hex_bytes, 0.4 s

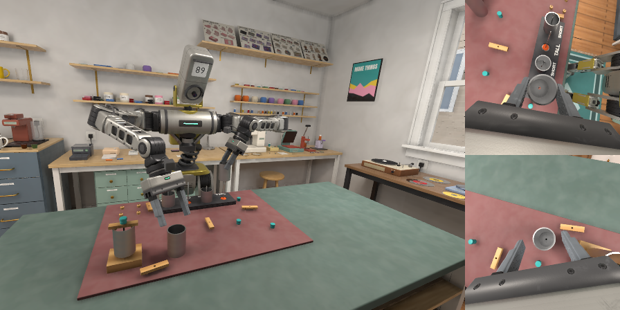R -145 309 548, 40 87 -30, -61 0 -79, 72. L -20 248 895, -46 87 -19, -39 0 92, 51. Base. Camera 1269, 1 22 98, 100 -6 0

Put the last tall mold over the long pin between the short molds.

7B780B9077F67F87FB5926FB8019CE800800800973800800800
